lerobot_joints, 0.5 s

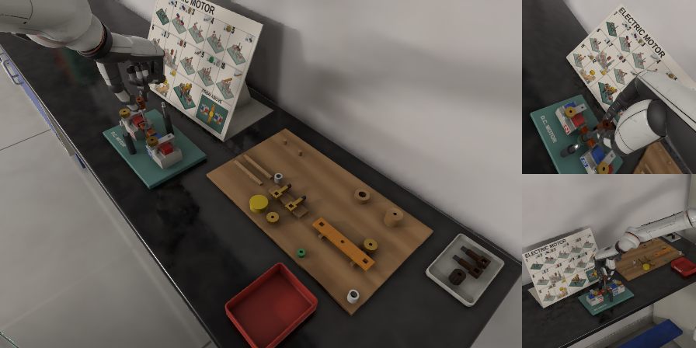R joints -18 13 104 -21 28 13, 674 201 148, 4 1 -100, 99 15 4, 4, tips 23 48 176, 23 84 178, 9 64 89, -15 61 79, -31 59 72. Torso joints 530. Base. Camera 216 -368 606, 60 33 -73, 47 -88 -1
{"j1.pos": -18.1, "j2.pos": 12.8, "j3.pos": 104.3, "j4.pos": -21.1, "j5.pos": 28.3, "j6.pos": 12.8, "grip.pos": 3, "thumb_x.pos": 22.5, "thumb_y.pos": 48.3, "thumb_z.pos": 175.8, "index_x.pos": 23.1, "index_y.pos": 84.0, "index_z.pos": 178.0, "middle_x.pos": 9.4, "middle_y.pos": 63.5, "middle_z.pos": 88.9, "ring_x.pos": -14.6, "ring_y.pos": 60.7, "ring_z.pos": 79.3, "little_x.pos": -31.3, "little_y.pos": 59.4, "little_z.pos": 71.7, "t1.pos": 530.0, "forward.pos": 0.0, "left.pos": 0.0, "turn_left.pos": 0.0}

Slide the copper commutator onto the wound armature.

{"j1.pos": -18.1, "j2.pos": 13.4, "j3.pos": 105.1, "j4.pos": -21.3, "j5.pos": 26.9, "j6.pos": 13.9, "grip.pos": 0, "thumb_x.pos": 25.2, "thumb_y.pos": 65.9, "thumb_z.pos": 170.0, "index_x.pos": 25.0, "index_y.pos": 67.4, "index_z.pos": 171.6, "middle_x.pos": 9.3, "middle_y.pos": 63.0, "middle_z.pos": 89.5, "ring_x.pos": -14.2, "ring_y.pos": 60.4, "ring_z.pos": 79.6, "little_x.pos": -30.6, "little_y.pos": 59.3, "little_z.pos": 71.7, "t1.pos": 530.0, "forward.pos": 0.0, "left.pos": -0.1, "turn_left.pos": 0.0}
